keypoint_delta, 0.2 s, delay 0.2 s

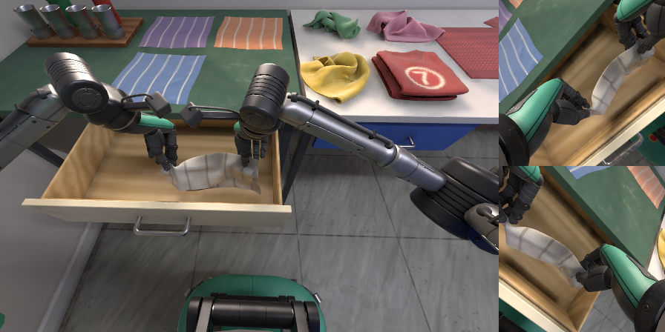R -14 385 248, -1 95 -30, -16 29 94, 0, tips 17 45 122, 21 58 126, 4 55 125, -12 50 122, -27 52 109. L -192 375 242, -1 93 -38, -23 -37 -90, 0, tips 16 -37 126, 23 -51 126, 4 -51 127, -12 -47 122, -28 -49 109. Base. Camera 1152, -1 85 52, 100 1 0

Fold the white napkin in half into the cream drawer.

R501486497501495490501497489t501515493i499485494m500493497r500500500l500500500 L498491496499503507500502508t502472488i496516493m501508496r500500500l500500500 B500500500
